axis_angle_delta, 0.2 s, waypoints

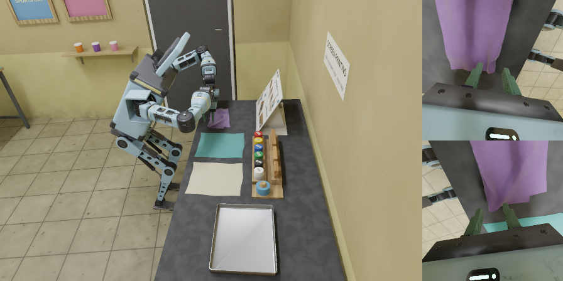R 453 -109 57, 0 -1 -100, 100 -1 0, 44. L 453 84 55, -1 1 -100, -100 1 1, 44. Base. Camera 759 -1808 1112, -14 80 -58, 99 12 -9

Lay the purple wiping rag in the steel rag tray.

right position: -0.4 0.3 -0.8; rotation: 1.00 -0.01 -0.08 0.5
left position: -0.5 0.2 -0.7
base: 0.0 0.0 0.0
